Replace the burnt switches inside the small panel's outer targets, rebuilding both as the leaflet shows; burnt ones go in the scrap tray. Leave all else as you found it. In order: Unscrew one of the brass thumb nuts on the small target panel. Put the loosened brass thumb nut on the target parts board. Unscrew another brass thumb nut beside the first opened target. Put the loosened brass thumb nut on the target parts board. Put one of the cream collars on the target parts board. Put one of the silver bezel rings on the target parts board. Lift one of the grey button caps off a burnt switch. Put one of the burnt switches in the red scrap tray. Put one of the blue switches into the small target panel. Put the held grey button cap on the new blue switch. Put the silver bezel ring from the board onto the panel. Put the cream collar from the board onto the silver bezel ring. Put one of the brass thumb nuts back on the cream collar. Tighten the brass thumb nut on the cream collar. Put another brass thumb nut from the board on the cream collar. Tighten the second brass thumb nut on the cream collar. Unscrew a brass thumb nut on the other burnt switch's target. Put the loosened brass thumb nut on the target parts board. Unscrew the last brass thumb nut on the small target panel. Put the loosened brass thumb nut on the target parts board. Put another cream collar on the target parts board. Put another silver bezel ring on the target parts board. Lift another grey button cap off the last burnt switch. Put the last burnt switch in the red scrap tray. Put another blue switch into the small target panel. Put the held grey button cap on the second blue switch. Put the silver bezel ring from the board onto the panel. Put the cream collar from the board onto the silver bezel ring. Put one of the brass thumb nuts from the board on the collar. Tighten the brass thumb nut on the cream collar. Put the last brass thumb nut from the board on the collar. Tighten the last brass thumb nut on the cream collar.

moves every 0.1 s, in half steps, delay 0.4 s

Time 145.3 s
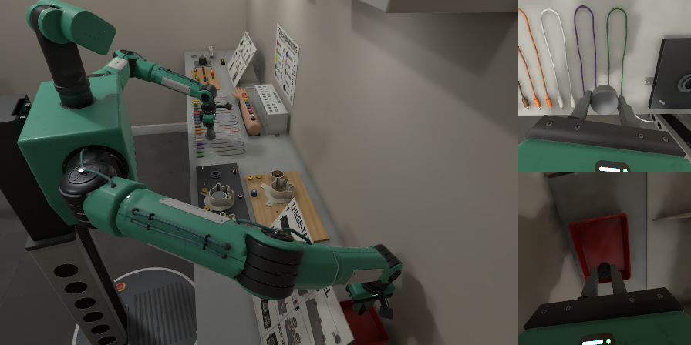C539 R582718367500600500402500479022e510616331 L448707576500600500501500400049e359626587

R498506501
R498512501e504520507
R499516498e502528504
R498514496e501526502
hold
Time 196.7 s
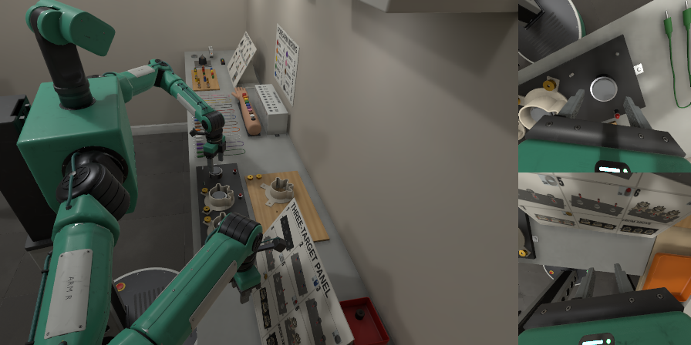C539 R496679355500600500549500413036e447622276 L461710524500600500532500595076e394634585

L550496479500420500500e554510479
L548498480500420500504
L548500480500420500500
L546502480500420500505
L547500482502422499500
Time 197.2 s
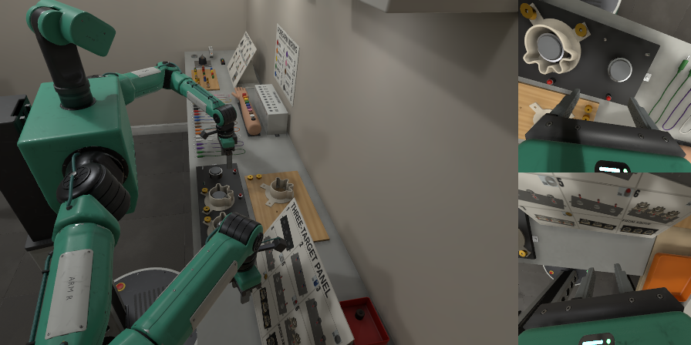C539 R496679355500600500549500413036e447621276 L475702519500600500453500588092e408636581

L548498484502422499504
L545498483499420498500
L544498484499420498504e539510475
L546498485500420500500e540508473
L548498484502420499500e542510469
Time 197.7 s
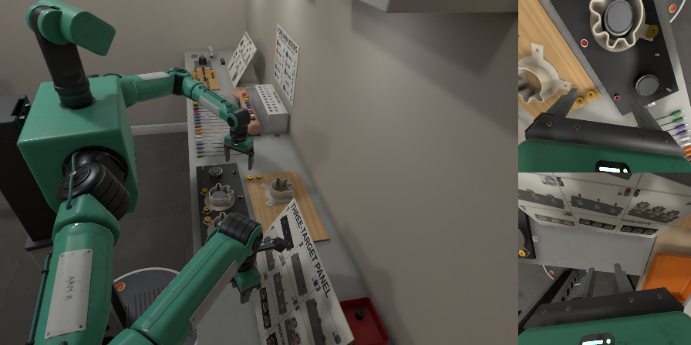C539 R496679355500600500549500413036e447621276 L488702514499600500406499534105e420640574

L548498484502420499500
L548498484500420500500
L550498483499420498500
L552502482499420498500
L555502480500422500500
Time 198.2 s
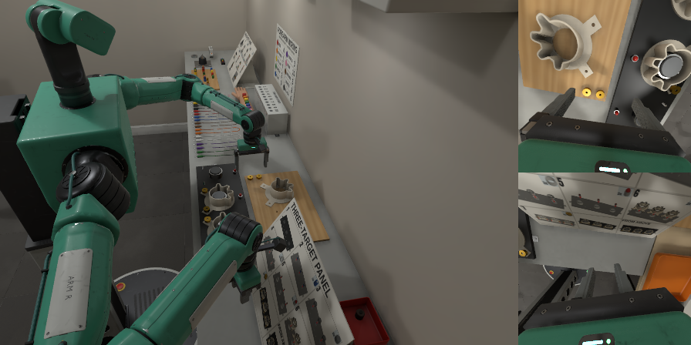C539 R496679355500600500549500413036e447621276 L501702509500600500408500461109e430643567

L560500480500420500500e548506453
L560500478502422499500
L557504479501422497500
L544524481499432498500
L529540487499444498500
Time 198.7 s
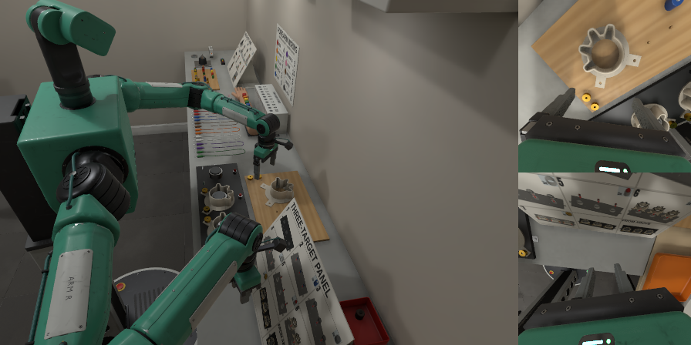C539 R496679355500600500549500413036e447621276 L515703505499600500452499412109e439647559

L514542493502466499500
L504532500
L501518502499500498500
hold
hold
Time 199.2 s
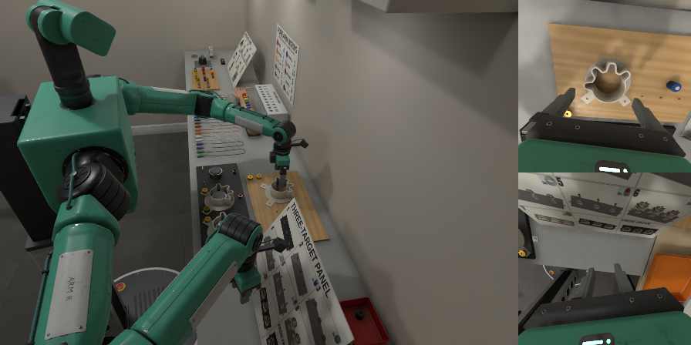C539 R496679355500600500549500413036e447621276 L528708500499600500516500401109e448651547

hold
L496510502
L497522504
L496532502
L496534500
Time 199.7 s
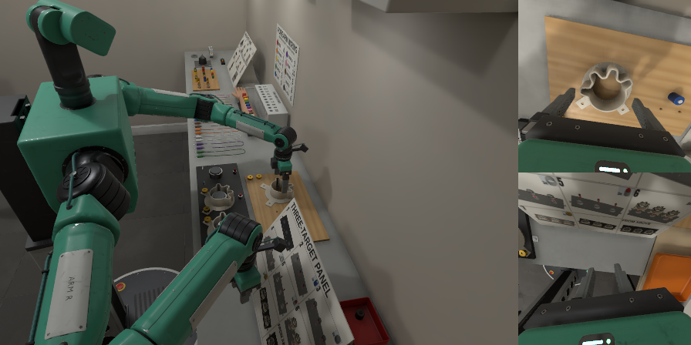C539 R496679355500600500549500413036e447621276 L529712499500600500521500402109e448653545

L496534502e502508490
L499528503e503506492
L499514503
hold
hold
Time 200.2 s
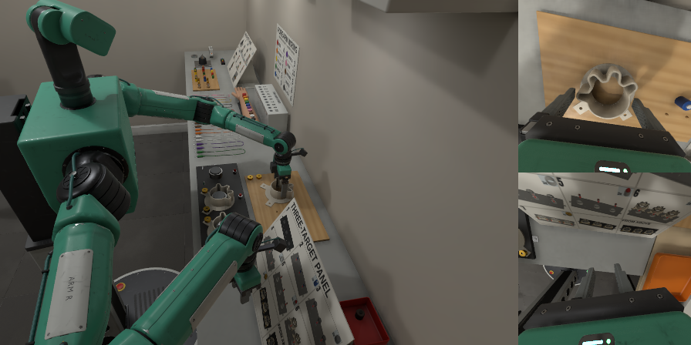C539 R496679355500600500549500413036e447621276 L529719500500600500520500402109e447656544

hold
L498498501500500500460
L498498501500500500460
L497498499500500500460
L497498499500500500490
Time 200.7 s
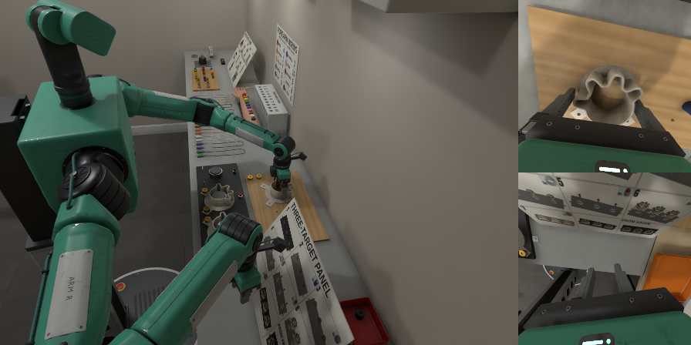C539 R496679355500600500549500413036e447621276 L529723500500600500520500402109e447657543

L496498502500500500490
L496498502500500500490
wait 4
L498484501
L498468501
L497448499
L494436501
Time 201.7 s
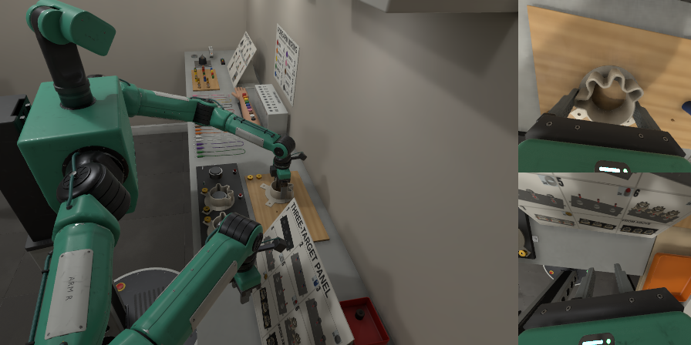C539 R496679355500600500549500413036e447621276 L529723500500600500520500402096e447657543

L481428507
L463430515
L440448524e466480552
L424470531
L414490534
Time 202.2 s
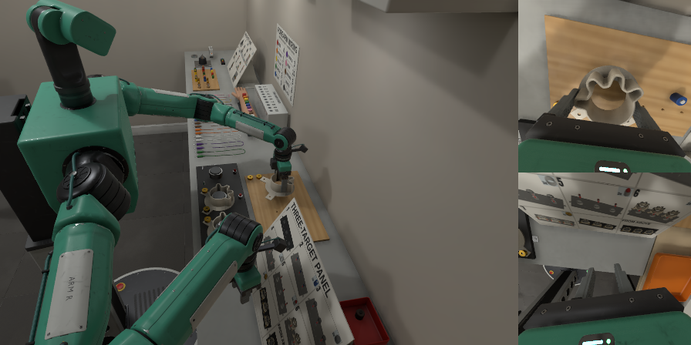C539 R496679355500600500549500413036e447621276 L529711500500600500520500402096e448653545

L411496533
L408498532
L407496530
L408496532
L412498535
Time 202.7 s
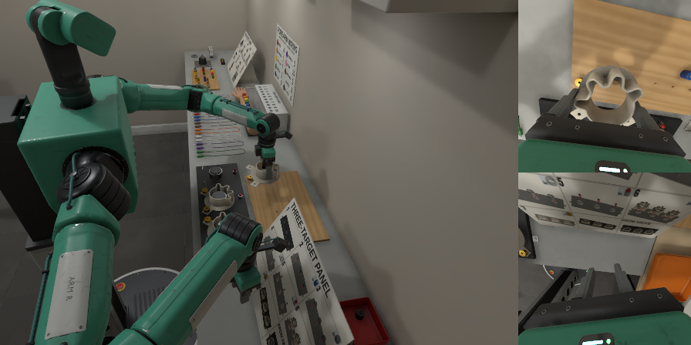C539 R496679355500600500549500413036e447621276 L511702507500600500520500402096e437650559

L415500535e427488542
L414500534e425484539
L414500534e422484536
L416498534
L416504534
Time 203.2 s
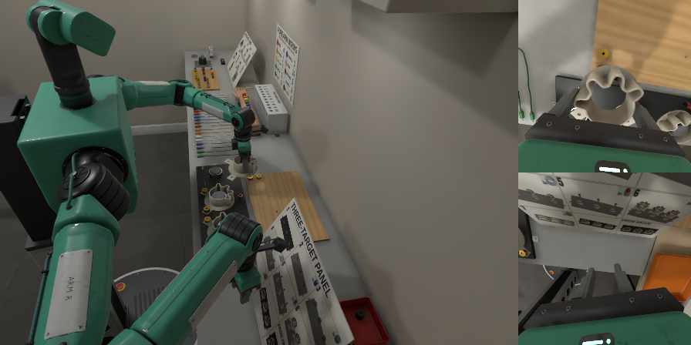C539 R496679355500600500549500413036e447621276 L488702515500600500520500402096e417650572

L421514530
L440532520
L465544511
L485544506
L494532501
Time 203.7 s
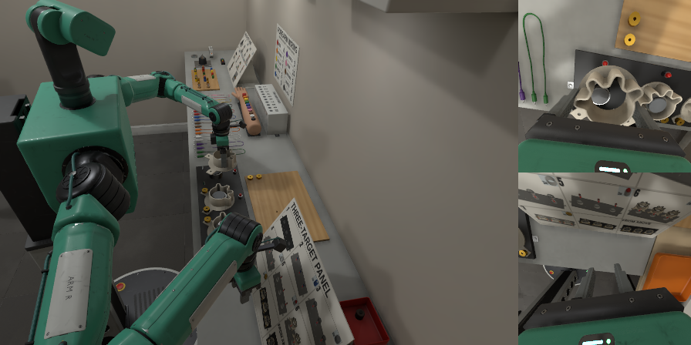C539 R496679355500600500549500413036e447621276 L466703524500600500520500402096e395645582

L497516499
hold
hold
hold
L497500499
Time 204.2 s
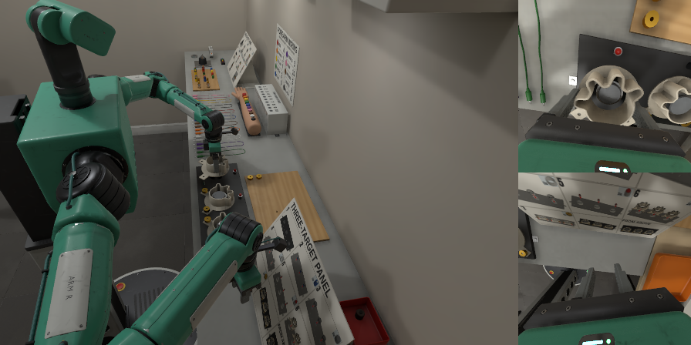C539 R496679355500600500549500413036e447621276 L459713526499600500520500402096e386647583

L497504499
L497510499
L499512498
L499512498
L497512499
L497512499
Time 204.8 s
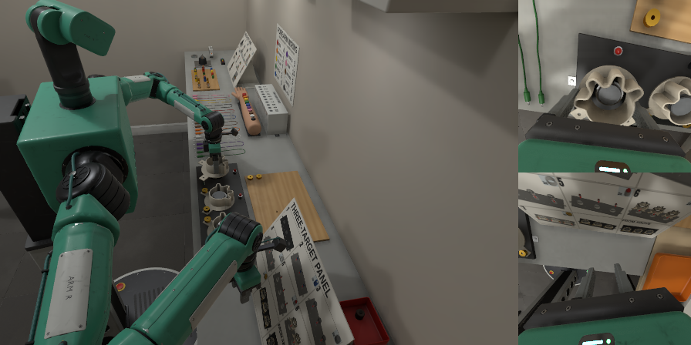C539 R496679355500600500549500413036e447621276 L459714526500600500520500402096e386647583

L497508499
hold
hold
hold
L500500500
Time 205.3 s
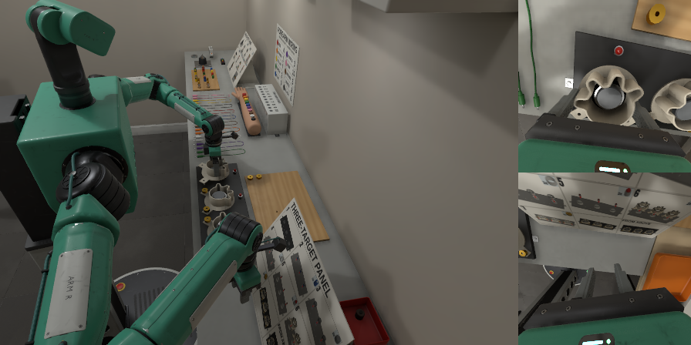C539 R496679355500600500549500413036e447621276 L459717526500600500520500402096e386649582

L500502500
L500504500
L500506500
hold
L498502501
L497502499
hold
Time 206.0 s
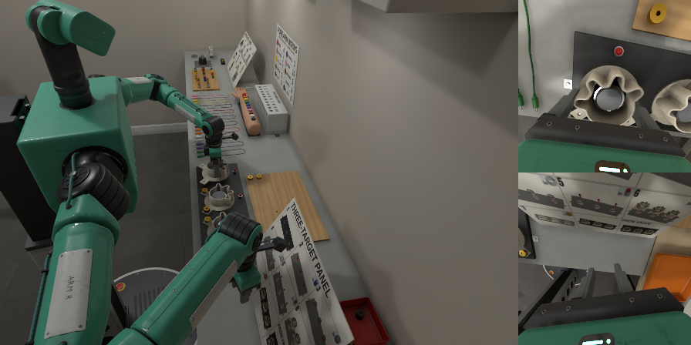C539 R496679355500600500549500413036e447621276 L459718526500600500520500402096e387649582

hold
hold
L498500501
L498504501
L498506501
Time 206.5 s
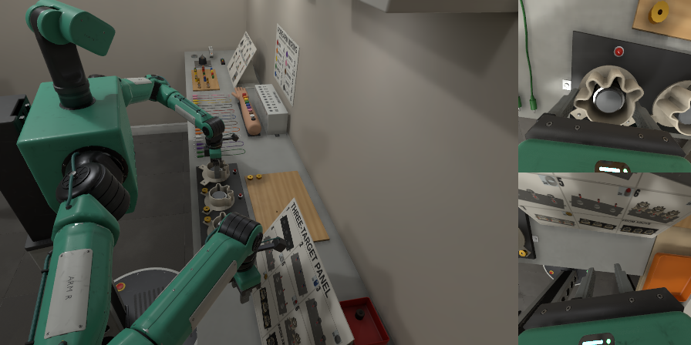C539 R496679355500600500549500413036e447621276 L459720526500600500520500402096e387650582

L498506501
L498506501
L498506501
L498506501
L498506501
hold
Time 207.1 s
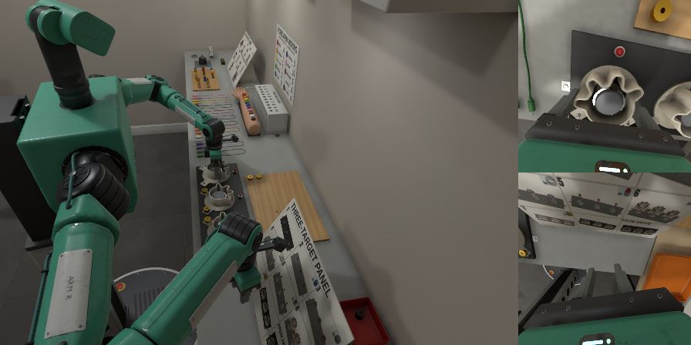C539 R496679355500600500549500413036e447621276 L459721526500600500520500402096e387650582

hold
L498502501
L498500501500500500514
hold
hold
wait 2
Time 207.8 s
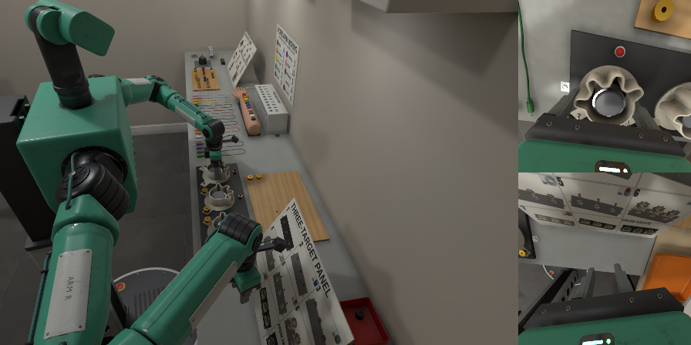C539 R496679355500600500549500413036e447621276 L459722526500600500520500402096e387651582

hold
L497486499
L498470501
L498456501e504478507
L500446500500498500489
L510436497500494500500
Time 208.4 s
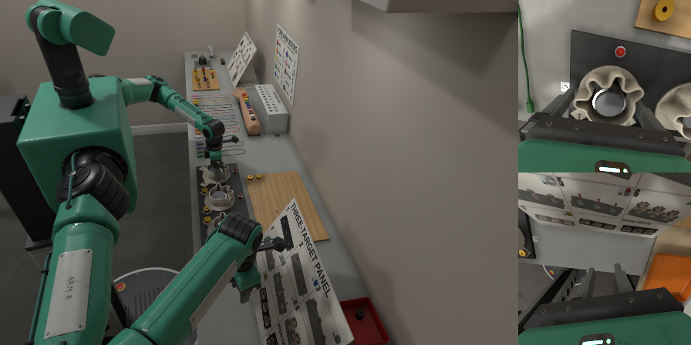C539 R496679355500600500549500413036e447621276 L459722526500600500520500402110e387651582

L524434494500490500474
L551456489500484500500
L575482488500478500470
L586496487500474500500
L588498488500472500484
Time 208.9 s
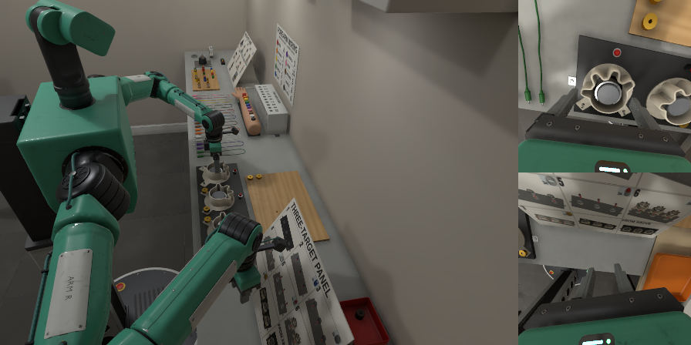C539 R496679355500600500549500413036e447621276 L460710526500600500522500403099e388646583

L589500485500472500500e579512466
L585502485502472499500
L574520486501474497500
L556542491499476498500
L534554496499480498500
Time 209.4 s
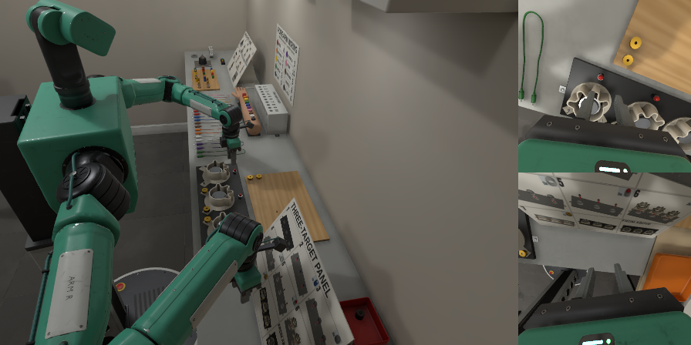C539 R497679355500600500549500413036e447621276 L482704523499600500544500410036e409650576

L512554498502486499500
L501544502501490497500
L496530502499494498500
L497516504
L496504502
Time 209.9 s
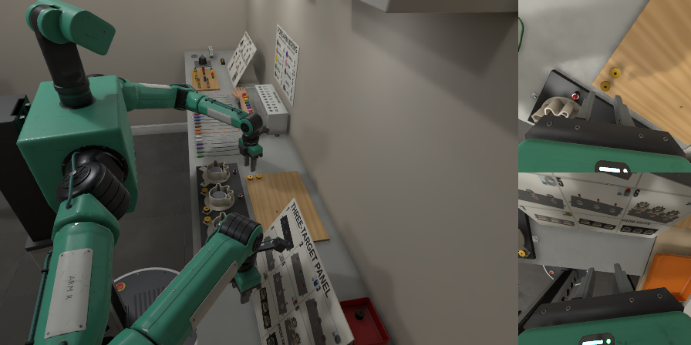C539 R497679355500600500549500413036e447621276 L498713520499600500562500422036e419656568

hold
hold
L497504499
L496510500
L496514500
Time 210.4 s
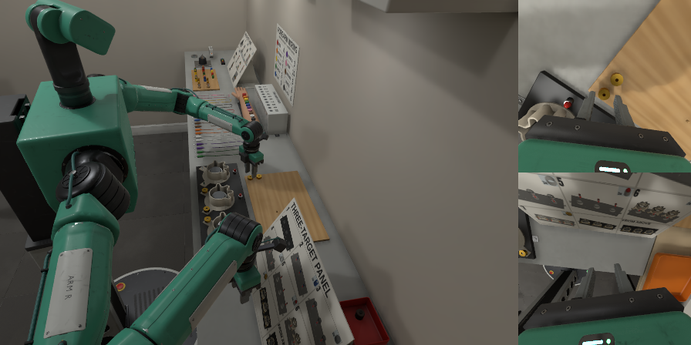C539 R496679355500600500549500413036e447621276 L498719520500600500565500424036e418658568

L496514502
L498514501
L500514500
L500512500
L497510499
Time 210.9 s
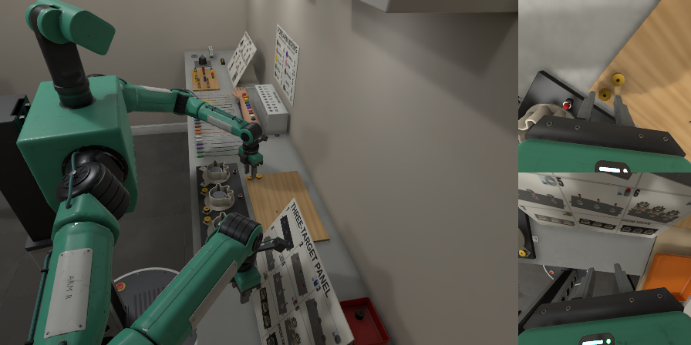C539 R496679355500600500549500413036e447621276 L498721520500600500565500424036e418659568

L497506499
L497502499500498500500
hold
L498498501
L498498501500500500464
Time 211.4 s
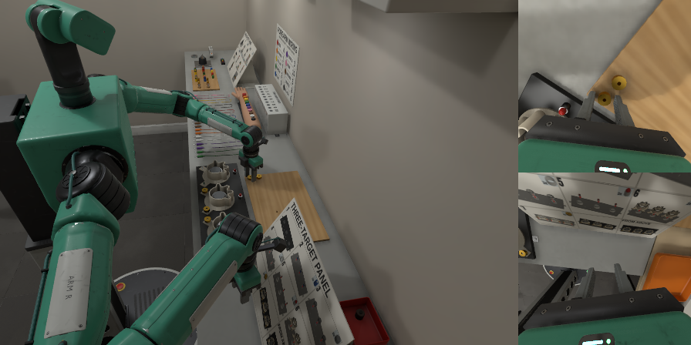C539 R496679355500600500549500413036e447621276 L498725520500600500565500424036e418660567

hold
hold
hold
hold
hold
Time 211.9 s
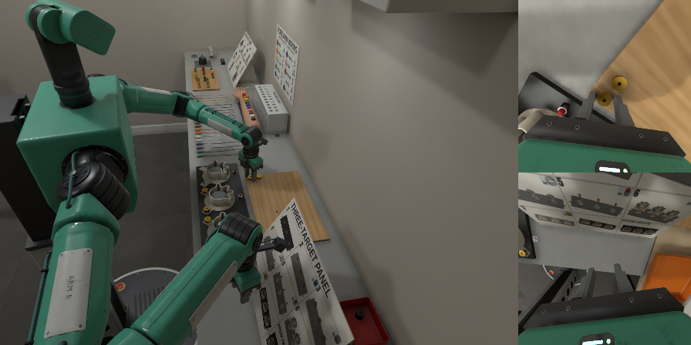C539 R496679355500600500549500413036e447621276 L498725520500600500566500425032e418661567

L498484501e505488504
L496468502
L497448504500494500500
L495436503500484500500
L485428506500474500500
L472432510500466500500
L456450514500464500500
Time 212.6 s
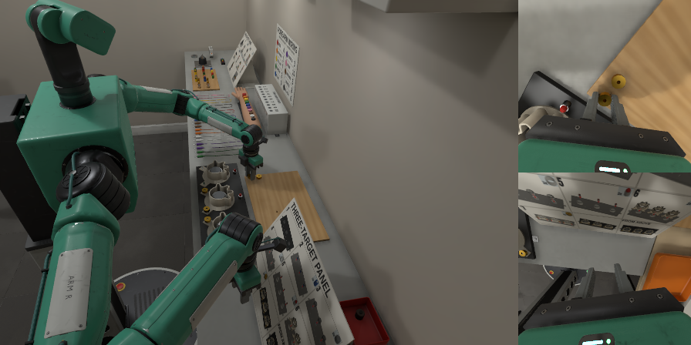C539 R496679355500600500549500413036e447621276 L498722520500600500566500425024e418659568

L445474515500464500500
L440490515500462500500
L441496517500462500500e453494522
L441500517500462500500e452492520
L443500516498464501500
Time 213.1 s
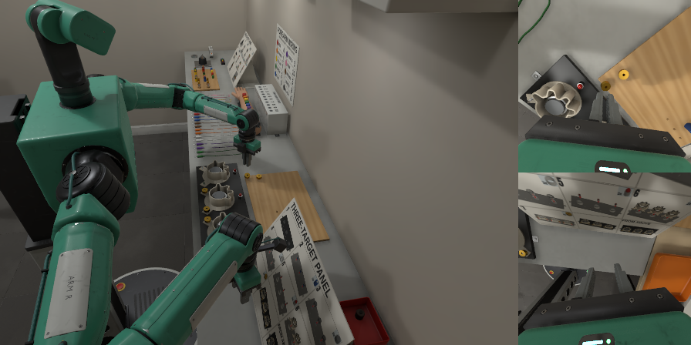C539 R496679355500600500549500413036e447621276 L492706522500600500582500443000e414654572

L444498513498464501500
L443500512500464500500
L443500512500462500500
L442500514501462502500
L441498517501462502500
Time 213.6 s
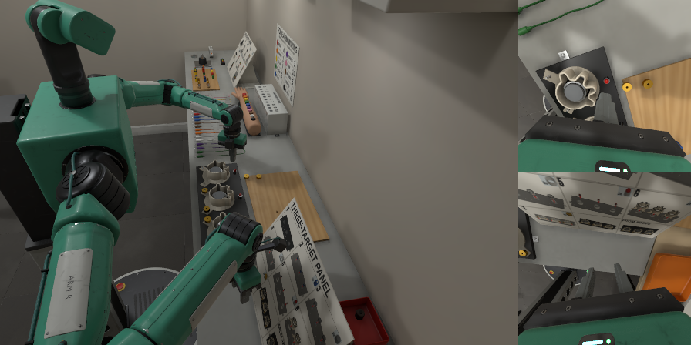C539 R496679355500600500549500413036e447621276 L476705526500600500597500478000e397652579

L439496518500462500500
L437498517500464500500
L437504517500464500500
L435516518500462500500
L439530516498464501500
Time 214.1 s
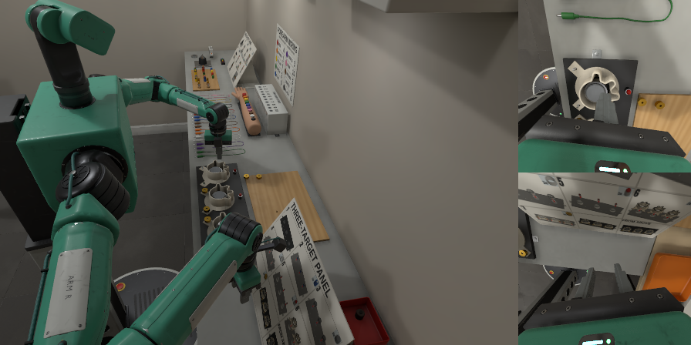C539 R496679355500600500549500413036e447621276 L462705529500600500600500509000e385650582

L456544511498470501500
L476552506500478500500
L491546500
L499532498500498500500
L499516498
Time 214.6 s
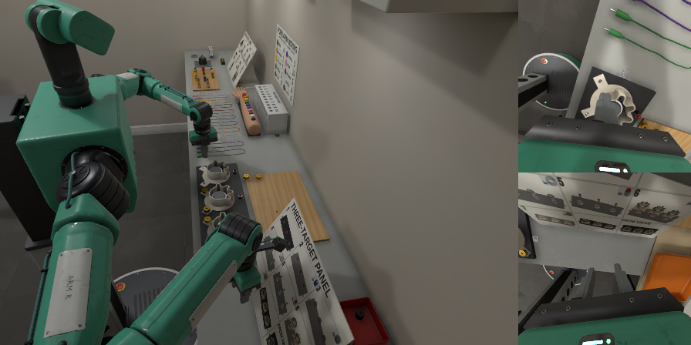C539 R496679355500600500549500413036e447621276 L446708534500600500590500543000e368644584

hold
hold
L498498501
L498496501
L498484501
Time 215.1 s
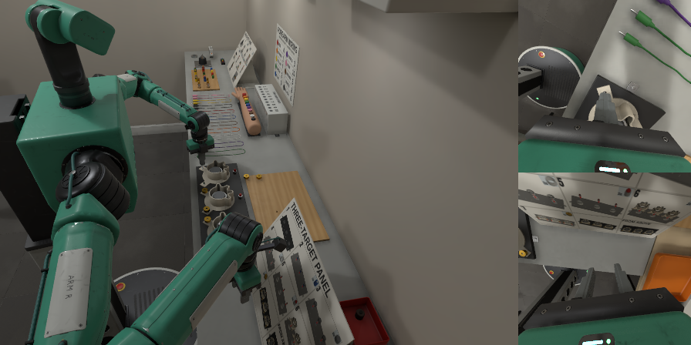C539 R496679355500600500549500413036e447621276 L443718535500600500586500551000e366647584

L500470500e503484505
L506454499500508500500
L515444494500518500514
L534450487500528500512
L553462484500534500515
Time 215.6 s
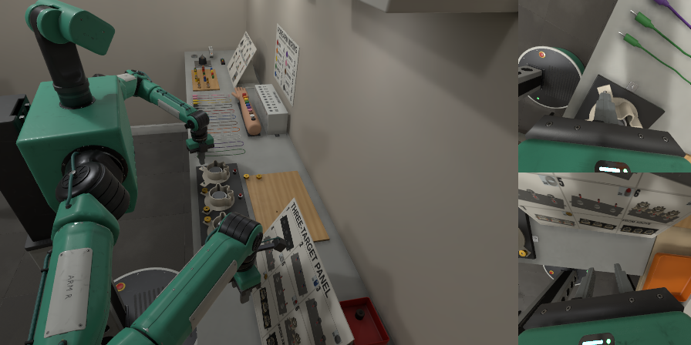C539 R496679355500600500549500413036e447621276 L443715535500600500586500551000e366645584

L561480484500538500500
L560492485500538500514
L554498483500536500500
L553498484500536500508
L549500486500536500500
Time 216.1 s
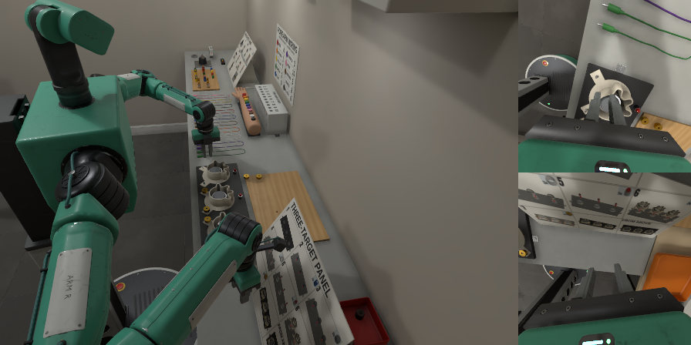C539 R496679355500600500549500413036e447621276 L452705532500600500595500531021e373646584

L547500487501536497500
L547500487501536497500
L549498486500538500500e553502488
L550498488500538500500
L551498489499536498500
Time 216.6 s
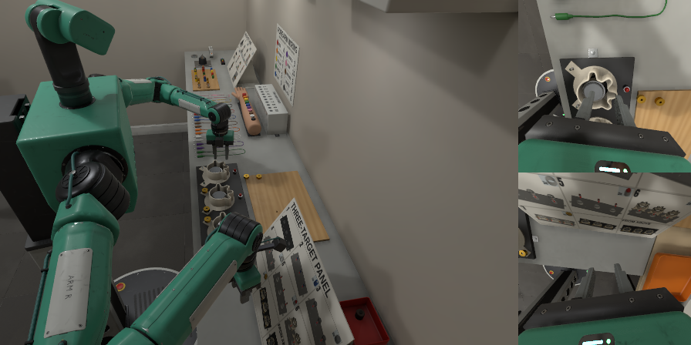C539 R496679355500600500549500413036e447621276 L468705528500600500600500494038e391652580

L553498488499536498500
L553502486500536500500
L555514485500536500500
L552530487500536500500
L534546491501532497500
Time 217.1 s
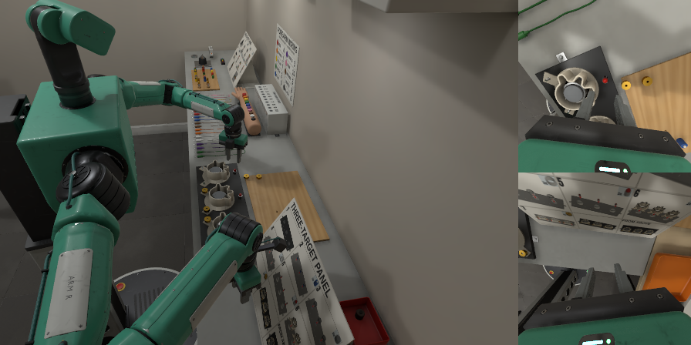C539 R496679355500600500549500413036e447621276 L481705525500600500593500463038e402653577

L518554495501528497500
L504548500499516498500
L500538500500508500500
L496522502
L497506499
